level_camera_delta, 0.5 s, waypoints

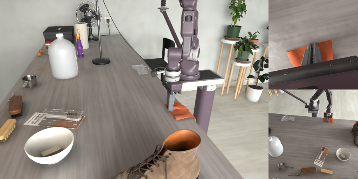R 165 495 815, 1 100 0, -21 0 98, 3. Camera 510, 0 44 90, 100 0 0

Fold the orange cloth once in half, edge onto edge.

R410500480499500502503
